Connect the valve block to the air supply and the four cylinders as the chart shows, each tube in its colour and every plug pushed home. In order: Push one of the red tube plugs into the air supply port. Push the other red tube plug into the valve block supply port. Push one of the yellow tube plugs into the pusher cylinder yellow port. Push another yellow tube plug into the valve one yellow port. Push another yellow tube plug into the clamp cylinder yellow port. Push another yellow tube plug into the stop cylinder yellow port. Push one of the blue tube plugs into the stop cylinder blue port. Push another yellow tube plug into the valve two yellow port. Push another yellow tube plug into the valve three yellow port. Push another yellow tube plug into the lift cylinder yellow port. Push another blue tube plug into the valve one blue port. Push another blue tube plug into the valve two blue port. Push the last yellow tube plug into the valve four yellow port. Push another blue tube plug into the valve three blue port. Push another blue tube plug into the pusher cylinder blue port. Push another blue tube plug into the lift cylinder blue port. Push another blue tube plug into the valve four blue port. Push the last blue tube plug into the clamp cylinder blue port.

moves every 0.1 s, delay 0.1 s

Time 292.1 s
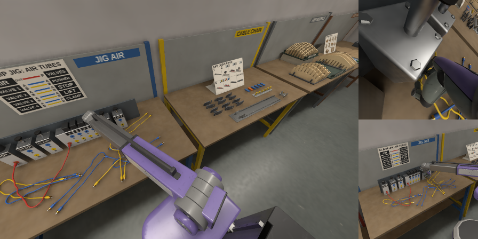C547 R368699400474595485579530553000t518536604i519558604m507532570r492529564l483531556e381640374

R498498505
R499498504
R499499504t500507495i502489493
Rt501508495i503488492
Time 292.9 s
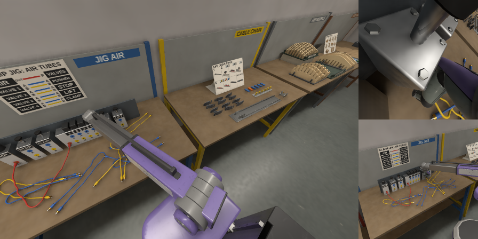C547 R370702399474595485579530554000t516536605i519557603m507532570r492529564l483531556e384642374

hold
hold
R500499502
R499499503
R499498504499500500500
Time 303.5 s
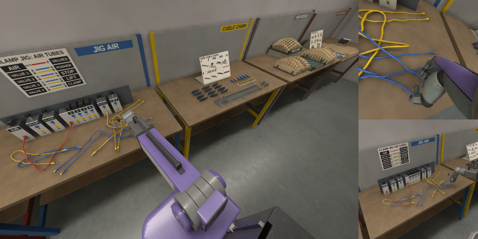C547 R418696404488597479522523595012t518526604i517570606m506536587r491532578l482532570e438638369

R474507522510513498500
R481507517507509499500
R490504509504505499500
R497501504
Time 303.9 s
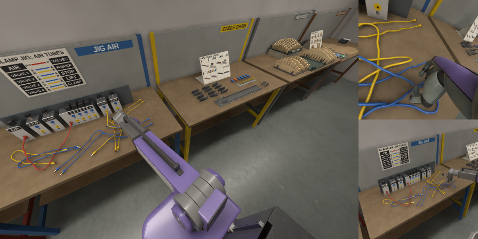C547 R411695411489599490534513593012t518526604i517570606m506536587r491532578l482532570e428638371

R501499500501501500500
hold
hold
hold
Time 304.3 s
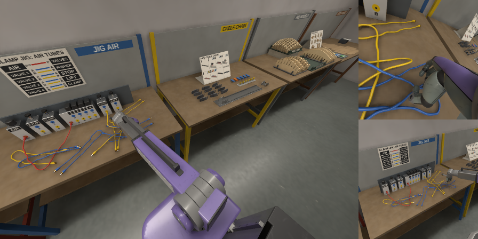C547 R410699412489599491536513592012t518526604i517570606m506536587r491532578l482532570e427642371

R499504500500498500500t500502500i500499500
R497512501500497500500t500504499i501496498m500500499r500500498l501500500
R496520501500496500500t500501500i500498500m500501500r500500499
R496522501500496500500t500502499i500497499m500501500
R497520501t500506498i501494498m500499497r500499497l501500498
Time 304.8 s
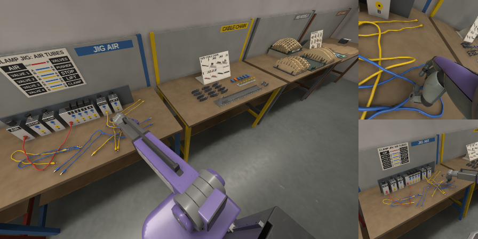C547 R409704412489599490533513594008t518528604i518567605m506536586r492532578l482532570e426647372

R498515501t500499500i500499500m500500501r500499500l500500501
R499509501t500502500i500496499m500499499r500499499l501500500
R500505500t500497501i499503501m500501502r500500501l500500502
R501502499t500499501
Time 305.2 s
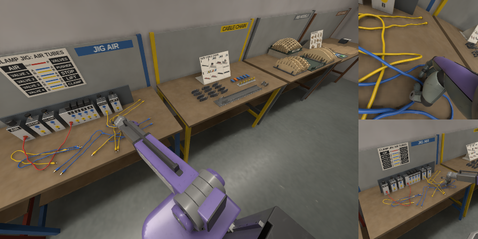C547 R408710412490599490531513594004t518530603i518564604m506536586r492531578l482532570e425651372

R501501499
hold
Ri500501501
R501500500
Ri500502502
hold
Rt500502500i500500501
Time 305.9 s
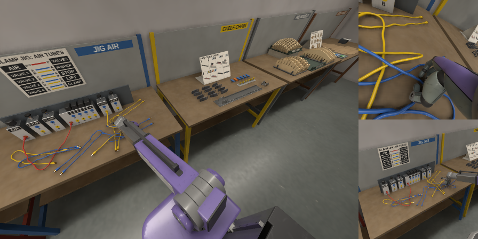C547 R408710412490599490531512594007t518529604i518565605m506537587r492531578l482532570e425651372

R500502500t500505500i500496500
R500503500
Rt500504500i500496500
Ri501496500
Rt500502500i501496500
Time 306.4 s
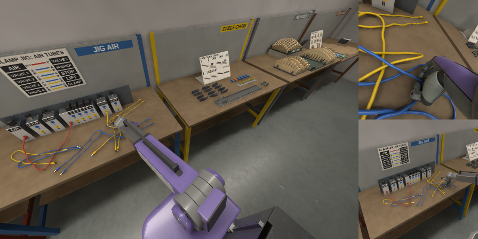C547 R408711412490599491531512594000t518534604i519561603m506537587r492531578l482532570e425652372

Rt500502500i501496500
Rt500503500i500496500
Rt500504500i500496500
Rt500504500i500496499
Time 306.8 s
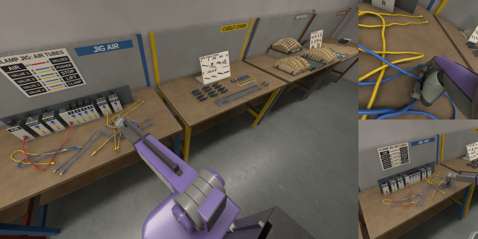C547 R408711412490599490531513594000t518537604i520555603m506537587r492531578l482532570e425652372

R501500500i501496499
Rt500503500i501496498
Rt500503500
Rt500502499i500497498
Rt501508495i501492494m500498497r500499497l501500498
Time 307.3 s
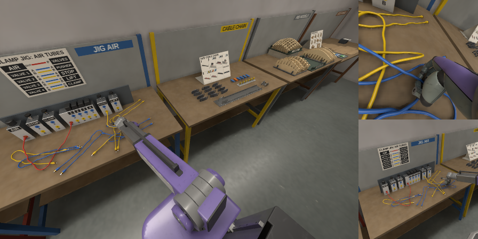C547 R408711412490599490531513594000t518539604i520553603m506537587r492531578l482532570e425652372

Rt502514490i503487489m500498496r500499496l502499496
Rt502516489i503486488m500498496r500499496
Rm500498496r500499496l502499496
Ri503488491m500498496r500499496l501499496
